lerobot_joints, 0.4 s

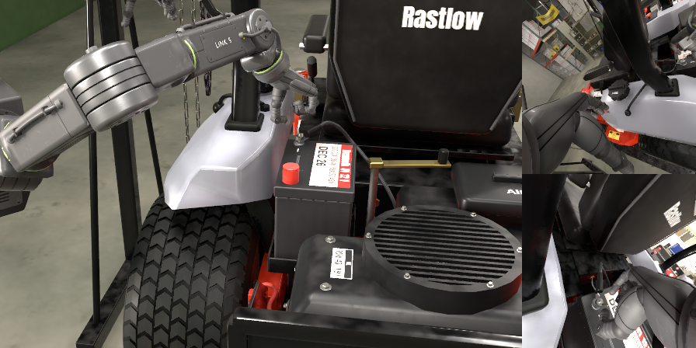R joints -19 126 27 99 101 -58 41, 534 -366 1343, 0 -1 -100, 98 -18 1, 15, tips 14 20 90, 14 59 91, 5 37 62, -8 34 55, -18 33 50. L joints 159 3 -108 81 124 -81 70, 403 -81 1496, 0 0 -100, -100 0 0, 81, tips 13 10 103, 18 -89 104, 3 -90 105, -11 -90 102, -24 -88 86. Torso joints 880. Camera -148 -1189 1780, 53 72 -45, 81 -59 0
{"right_j1.pos": -18.7, "right_j2.pos": 126.3, "right_j3.pos": 27.0, "right_j4.pos": 99.4, "right_j5.pos": 100.5, "right_j6.pos": -58.3, "right_j7.pos": 40.7, "right_grip.pos": 19, "right_thumb_x.pos": 13.8, "right_thumb_y.pos": 19.8, "right_thumb_z.pos": 90.3, "right_index_x.pos": 14.1, "right_index_y.pos": 58.9, "right_index_z.pos": 91.5, "right_middle_x.pos": 5.0, "right_middle_y.pos": 36.7, "right_middle_z.pos": 62.1, "right_ring_x.pos": -8.0, "right_ring_y.pos": 33.9, "right_ring_z.pos": 55.2, "right_little_x.pos": -17.8, "right_little_y.pos": 32.9, "right_little_z.pos": 50.1, "left_j1.pos": 159.0, "left_j2.pos": 3.1, "left_j3.pos": -108.4, "left_j4.pos": 81.3, "left_j5.pos": 124.5, "left_j6.pos": -80.9, "left_j7.pos": 70.1, "left_grip.pos": 100, "left_thumb_x.pos": 12.6, "left_thumb_y.pos": 10.3, "left_thumb_z.pos": 103.3, "left_index_x.pos": 17.8, "left_index_y.pos": -89.0, "left_index_z.pos": 104.3, "left_middle_x.pos": 3.3, "left_middle_y.pos": -89.5, "left_middle_z.pos": 105.3, "left_ring_x.pos": -10.6, "left_ring_y.pos": -90.1, "left_ring_z.pos": 102.1, "left_little_x.pos": -23.6, "left_little_y.pos": -87.9, "left_little_z.pos": 85.7, "t1.pos": 879.7}

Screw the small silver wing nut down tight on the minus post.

{"right_j1.pos": -18.7, "right_j2.pos": 125.8, "right_j3.pos": 27.4, "right_j4.pos": 99.0, "right_j5.pos": 101.4, "right_j6.pos": -58.4, "right_j7.pos": 39.1, "right_grip.pos": 19, "right_thumb_x.pos": 14.3, "right_thumb_y.pos": 19.1, "right_thumb_z.pos": 90.7, "right_index_x.pos": 14.3, "right_index_y.pos": 58.1, "right_index_z.pos": 91.4, "right_middle_x.pos": 5.0, "right_middle_y.pos": 36.7, "right_middle_z.pos": 62.0, "right_ring_x.pos": -8.0, "right_ring_y.pos": 33.9, "right_ring_z.pos": 55.2, "right_little_x.pos": -17.4, "right_little_y.pos": 33.0, "right_little_z.pos": 49.6, "left_j1.pos": 159.0, "left_j2.pos": 3.1, "left_j3.pos": -108.4, "left_j4.pos": 81.3, "left_j5.pos": 124.5, "left_j6.pos": -80.9, "left_j7.pos": 70.1, "left_grip.pos": 100, "left_thumb_x.pos": 12.6, "left_thumb_y.pos": 10.3, "left_thumb_z.pos": 103.3, "left_index_x.pos": 17.8, "left_index_y.pos": -89.0, "left_index_z.pos": 104.3, "left_middle_x.pos": 3.3, "left_middle_y.pos": -89.5, "left_middle_z.pos": 105.3, "left_ring_x.pos": -10.6, "left_ring_y.pos": -90.1, "left_ring_z.pos": 102.1, "left_little_x.pos": -23.6, "left_little_y.pos": -87.9, "left_little_z.pos": 85.7, "t1.pos": 879.7}
